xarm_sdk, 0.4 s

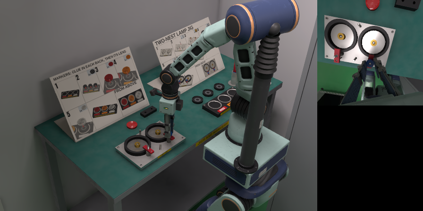R 284 171 960, -1 1 -100, 44 -90 -1, 25. Base. Camera -610 1094 2055, 58 -56 -60, -69 -72 1
arm.set_servo_cartesian([284.0, 170.7, 959.7, -179.2, 0.4, 26.3])
arm.set_gripper_position(155)
base.move(0.0, 0.0, 0.0)

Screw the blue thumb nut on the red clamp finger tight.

arm.set_servo_cartesian([283.9, 170.7, 958.7, -179.2, 0.4, 26.1])
arm.set_gripper_position(92)
base.move(-0.1, 0.1, 0.0)
